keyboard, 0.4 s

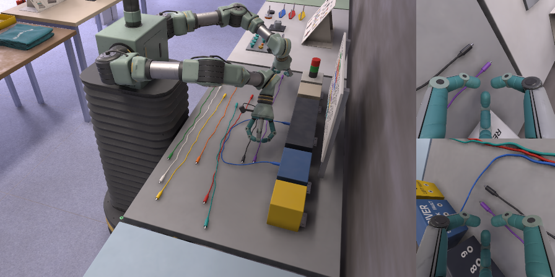R 201 836 1030, -15 81 -57, 21 59 78, 22, tips 0 -19 133, 17 10 132, -16 9 132. L 396 836 1615, 23 81 54, 32 -59 74, 22, tips 0 19 132, 16 -9 132, -16 -10 132. Base. Camera 896, 0 62 78, 100 -1 0

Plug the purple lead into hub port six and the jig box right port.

R> a7 f37 s23 q4 x5 thumb 0 0 1 index 0 0 1 middle -1 0 1 L> d9 f36 w23 e2 x5 thumb 0 0 1 index 0 0 1 middle -1 0 1
